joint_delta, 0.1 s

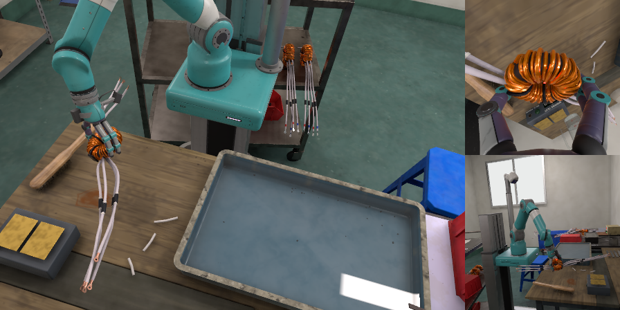R joints 37 33 110 19 45 -140, 406 -174 117, 22 23 -95, 36 88 30, 85, tips 0 -50 123, 10 51 124, -10 48 124. Torso joints 530. Camera 931 259 839, -64 -11 -76, -26 96 8

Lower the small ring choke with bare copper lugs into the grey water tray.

R486491500504502527485t500539496i500466499m500469498
